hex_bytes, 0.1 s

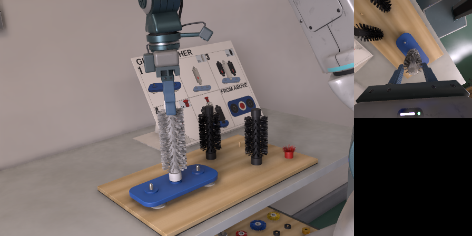R -31 224 822, 1 100 0, 8 0 -100, 50. Camera 434, -2 29 96, 100 7 0

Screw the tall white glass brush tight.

8008008007F97FF9E1990
